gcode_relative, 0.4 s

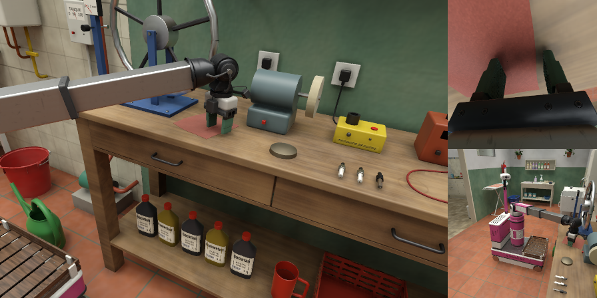R 700 -699 19, 0 1 -100, -31 -95 -1, 55. Camera -45 -1042 379, 81 35 -48, 43 -90 7

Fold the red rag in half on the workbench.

G91 G1 X-0.1 Y-0.7 Z-2.4 A-0.6 B0.2 C0.5 S55.0
